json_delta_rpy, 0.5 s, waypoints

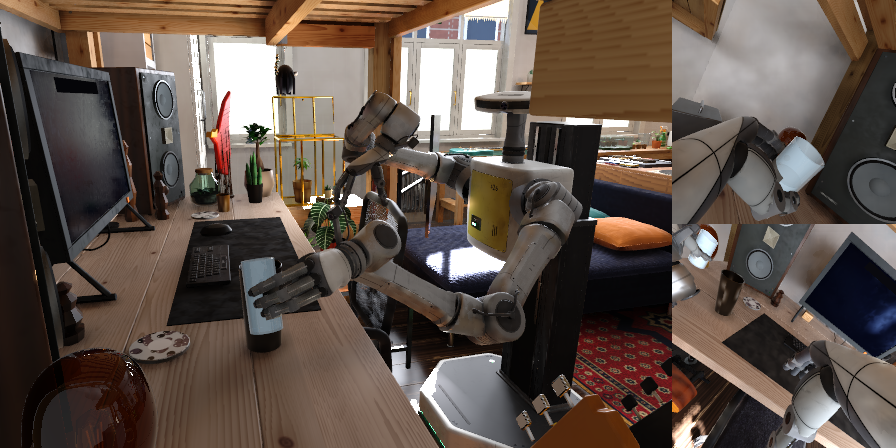R 554 99 194, 0 0 -100, 100 0 0, 104, tips 9 -10 133, 25 112 135, 7 113 135, -11 113 131. L 854 544 167, 93 -5 -37, -16 -95 -27, 43, tips 14 -20 134, 25 -79 135, 6 -79 135, -11 -79 131. Camera 901 1210 456, -23 -94 -26, -97 24 0

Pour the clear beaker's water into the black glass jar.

{"right": {"position": {"x": -0.2, "y": 0.0, "z": 0.2}, "rotation": {"roll": 0.1, "pitch": -0.1, "yaw": 0.0}}, "left": {"position": {"x": -17.0, "y": -30.7, "z": 12.9}, "rotation": {"roll": 14.5, "pitch": 3.5, "yaw": -0.5}, "grip": 0.27, "thumb": {"thumb_x": 0.0, "thumb_y": -23.0, "thumb_z": -4.7}, "index": {"index_x": -1.0, "index_y": 11.8, "index_z": -3.0}, "middle": {"middle_x": 0.5, "middle_y": 6.2, "middle_z": -1.6}, "ring": {"ring_x": 0.1, "ring_y": 3.5, "ring_z": -0.8}}}
